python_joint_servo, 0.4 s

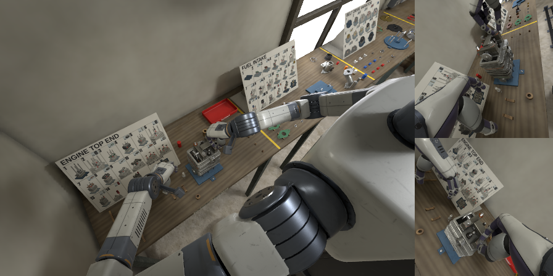R joints 38 15 -75 111 11 -84 55, 420 72 226, 0 -1 -100, 90 43 -1, 2, tips 15 34 124, 17 56 126, 7 45 62, -10 42 56, -22 41 51. L joints 20 72 -55 109 72 -29 -19, 417 297 169, 0 0 -100, -67 74 0, 81, tips 15 2 124, 24 -95 125, 6 -95 125, -10 -40 66, -21 -39 59. Torso joints 938. Base. Camera 88 344 950, 44 -31 -84, -58 -82 0
right.servo_j([0.666, 0.260, -1.308, 1.939, 0.195, -1.461, 0.967])
right.gripper.move(0.002)
right.move_thumb(0.015, 0.034, 0.124)
right.move_index(0.017, 0.056, 0.126)
right.move_middle(0.007, 0.045, 0.062)
right.move_ring(-0.010, 0.042, 0.056)
right.move_little(-0.022, 0.041, 0.051)
left.servo_j([0.340, 1.259, -0.966, 1.906, 1.264, -0.509, -0.339])
left.gripper.move(0.081)
left.move_thumb(0.015, 0.002, 0.124)
left.move_index(0.024, -0.095, 0.125)
left.move_middle(0.006, -0.095, 0.125)
left.move_ring(-0.010, -0.040, 0.066)
left.move_little(-0.021, -0.039, 0.059)
torso.move(0.938)
base.move(0.000, 0.000, 0.000)

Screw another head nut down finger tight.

right.servo_j([0.667, 0.259, -1.308, 1.937, 0.197, -1.462, 0.966])
right.gripper.move(0.014)
right.move_thumb(0.015, 0.026, 0.124)
right.move_index(0.015, 0.067, 0.126)
right.move_middle(0.007, 0.044, 0.069)
right.move_ring(-0.010, 0.041, 0.062)
right.move_little(-0.021, 0.039, 0.055)
left.servo_j([0.341, 1.259, -0.966, 1.904, 1.268, -0.509, -0.342])
left.gripper.move(0.082)
left.move_thumb(0.015, 0.002, 0.125)
left.move_ring(-0.010, -0.040, 0.065)
left.move_little(-0.021, -0.039, 0.060)
